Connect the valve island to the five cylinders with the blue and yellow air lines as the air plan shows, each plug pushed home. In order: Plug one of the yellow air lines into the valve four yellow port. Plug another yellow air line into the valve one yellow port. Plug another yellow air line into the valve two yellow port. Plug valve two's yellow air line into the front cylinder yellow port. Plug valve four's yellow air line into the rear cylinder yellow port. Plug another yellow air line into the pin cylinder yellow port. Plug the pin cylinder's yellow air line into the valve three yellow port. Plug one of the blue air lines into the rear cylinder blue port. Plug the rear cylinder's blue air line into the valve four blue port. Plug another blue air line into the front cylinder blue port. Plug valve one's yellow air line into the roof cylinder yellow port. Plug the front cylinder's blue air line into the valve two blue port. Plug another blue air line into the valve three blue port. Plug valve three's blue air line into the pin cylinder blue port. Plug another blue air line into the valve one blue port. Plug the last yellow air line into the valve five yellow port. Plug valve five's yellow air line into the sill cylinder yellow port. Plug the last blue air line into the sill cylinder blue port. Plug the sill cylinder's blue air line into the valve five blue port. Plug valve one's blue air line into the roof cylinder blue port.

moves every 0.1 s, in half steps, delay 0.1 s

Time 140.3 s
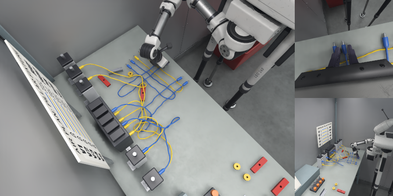C567 R512734405539586532564500423022e533661461

R500516500
R500506500
hold
hold
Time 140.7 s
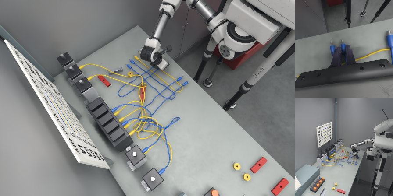C567 R512738405538587532564500423013e532661461

hold
R500496500
R500474500500504500500
R498448498500512500500
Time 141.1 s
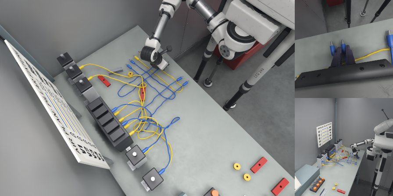C567 R512738404538587532564500423012e532661461

R495422490500536500500e520458501
R491406477500560498500e524446499
R474398455500576498500e511448487
R456398432500582500500e493460476
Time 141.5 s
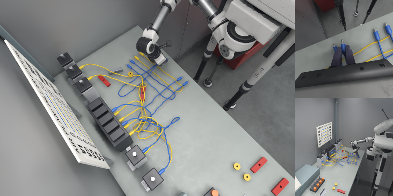C567 R511723402545587522544500410012e536653461

R442400415500582500500e477484475
R439402411498580500500e469500476
R439402411498580500500e467508478
R437404411500584500500e465522480
